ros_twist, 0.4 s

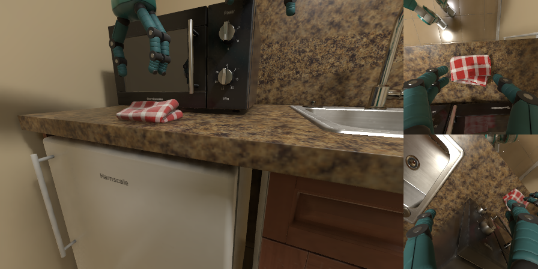R 480 -300 1149, 0 0 -100, 0 100 0, 126, tips 0 -75 146, 12 74 147, -12 74 147. L 543 -52 1018, -1 1 -100, 78 63 0, 82, tips 0 50 146, 12 -49 147, -12 -49 147. Camera 183 -36 970, 89 -38 -26, -39 -92 0

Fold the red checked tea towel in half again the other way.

right_twist: {linear: {x: 0.000, y: 0.000, z: 0.000}, angular: {x: 0.00, y: 0.00, z: 0.00}}
right_gripper: {position: 0.126}
right_thumb: {thumb_x: 0.000, thumb_y: 0.000, thumb_z: 0.000}
right_index: {index_x: 0.000, index_y: 0.000, index_z: 0.000}
right_middle: {middle_x: 0.000, middle_y: 0.000, middle_z: 0.000}
left_twist: {linear: {x: 0.014, y: 0.007, z: -0.002}, angular: {x: 0.00, y: 0.04, z: -0.57}}
left_gripper: {position: 0.076}
left_thumb: {thumb_x: 0.000, thumb_y: -0.009, thumb_z: 0.000}
left_index: {index_x: 0.000, index_y: 0.003, index_z: 0.001}
left_middle: {middle_x: 0.000, middle_y: 0.003, middle_z: -0.001}
